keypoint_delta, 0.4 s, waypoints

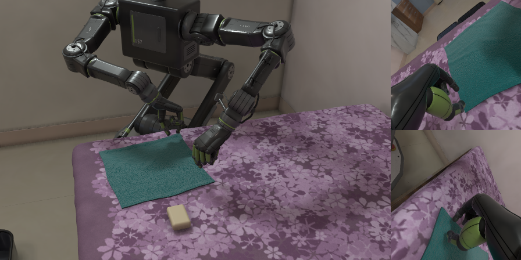R -69 823 1279, 13 95 -30, 92 -1 40, 10, tips 16 28 123, 16 64 124, 6 44 73, -10 40 65, -21 39 59. L 42 795 1054, 1 100 -1, 90 0 44, 11, tips 16 -28 123, 16 -65 124, 6 -44 73, -10 -40 65, -21 -39 59. Camera 861, 1 54 84, 100 -1 0

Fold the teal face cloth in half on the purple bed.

R501505500492500496506500502t499495501i499506501m500500501r500500500l500500501 L492530491504500502491499499t500505501i499495501m500500502r500500501l500500501
